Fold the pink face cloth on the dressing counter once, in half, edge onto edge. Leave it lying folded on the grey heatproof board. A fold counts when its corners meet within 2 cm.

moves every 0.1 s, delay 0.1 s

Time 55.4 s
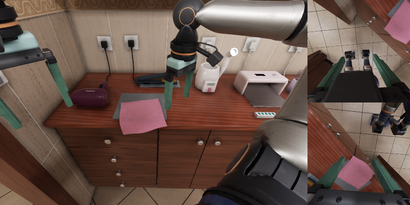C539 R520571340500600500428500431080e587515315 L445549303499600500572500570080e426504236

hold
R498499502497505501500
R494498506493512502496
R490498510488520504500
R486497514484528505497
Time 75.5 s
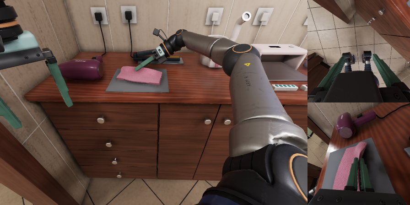C539 R481574402418556493520541589004e559537341 L445549303499600500572500570080e426504236

hold
R500500500501500500510
R500500502503500499517
R501500505508500498500
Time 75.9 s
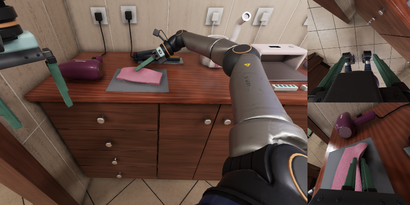C539 R481574402418556494520539590015e559538341 L445549303499600500572500570080e426504236

R501500507514500497507
R502501508517501496500
R502501508517500496504
R505495507513500497500
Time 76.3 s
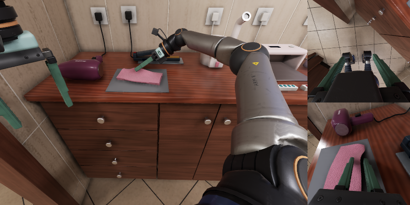C539 R482574406421561506522519596031e563536339 L445549303499600500572500570080e426504236

R507488504508500498506
R509482501504500499500
R510480499502500500509
R512479496502500500500
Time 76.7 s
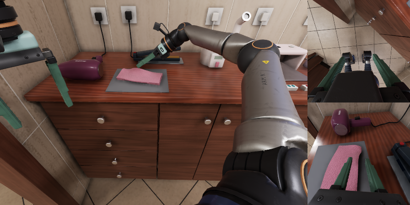C539 R485568407422561513522507597041e567534337 L445549303499600500572500570080e426504236

R514478493502500499512
R517475491
R518474488501500500517
R520473486501500500500
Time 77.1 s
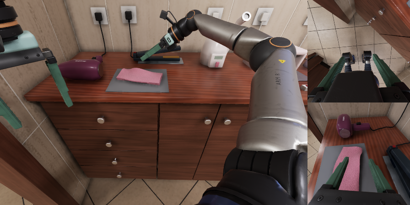C539 R491557404423562514522505597062e572532334 L445549303499600500572500570080e426504236

R520473485
R513483490
hold
R500500500
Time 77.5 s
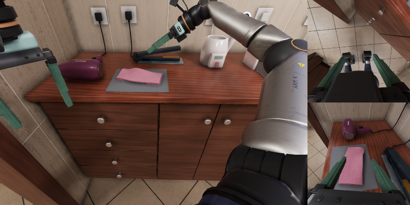C538 R498548399422561515522504597072e579532331 L445549303499600500572500570080e426504236

hold
hold
hold
hold
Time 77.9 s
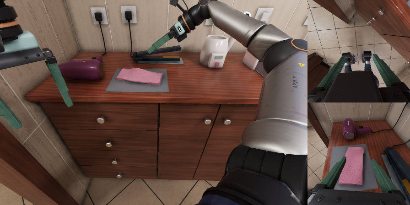C539 R498548399422561515522504597072e579532331 L445549303499600500572500570080e426504236

hold
hold
hold
hold
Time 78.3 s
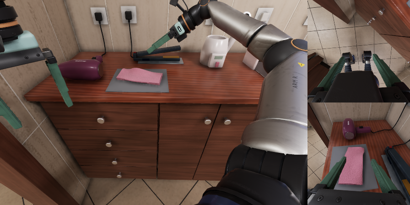C539 R498548399422561515522504597072e579532331 L445549303499600500572500570080e426504236

done
